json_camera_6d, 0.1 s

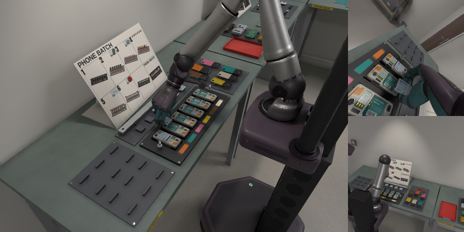R -37 11 1035, -13 68 72, -52 57 -64, 33, tips 14 23 124, 24 70 126, 7 71 125, -10 42 56, -22 42 51. Camera 737, 0 -75 -67
{"arm": {"position": [-0.037, 0.011, 1.035], "rotation": [0.842, 0.461, -0.280, -0.522, 0.567, -0.637], "gripper": 0.033, "thumb": [0.014, 0.023, 0.124], "index": [0.024, 0.070, 0.126], "middle": [0.007, 0.071, 0.125], "ring": [-0.010, 0.042, 0.056], "little": [-0.022, 0.042, 0.051]}}

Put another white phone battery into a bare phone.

{"arm": {"position": [-0.013, 0.022, 1.027], "rotation": [0.835, 0.492, -0.247, -0.522, 0.564, -0.640], "gripper": 0.018, "thumb": [0.016, 0.034, 0.121], "index": [0.023, 0.064, 0.124], "middle": [0.006, 0.065, 0.124], "ring": [-0.010, 0.042, 0.056], "little": [-0.021, 0.041, 0.052]}}
